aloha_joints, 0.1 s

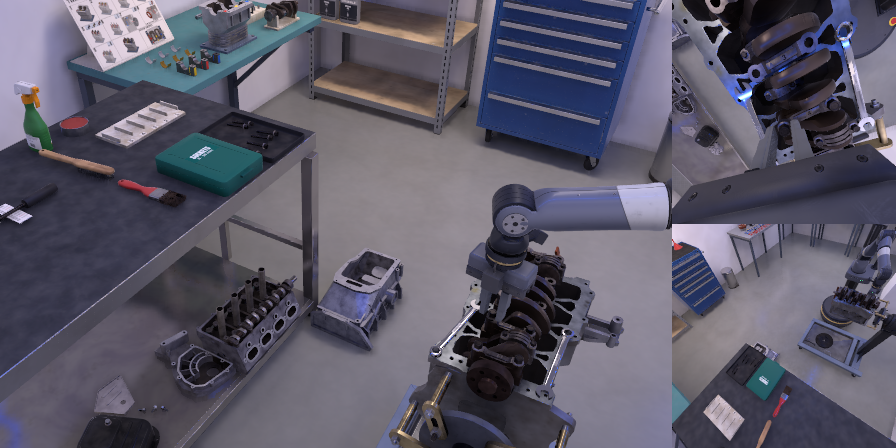R joints -18 52 48 0 80 -62, 627 185 1022, 0 0 -100, -99 17 0, 22. Torso joints 530. Base. Camera 482 1103 1864, 37 -71 -60, -88 -47 2
[-0.315, 0.909, 0.832, 0.001, 1.399, -1.084, 0.20, 0.530, 0.000, 0.000, 0.000]

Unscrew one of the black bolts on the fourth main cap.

[-0.315, 0.911, 0.828, 0.001, 1.402, -0.616, 0.20, 0.530, 0.000, 0.000, 0.000]
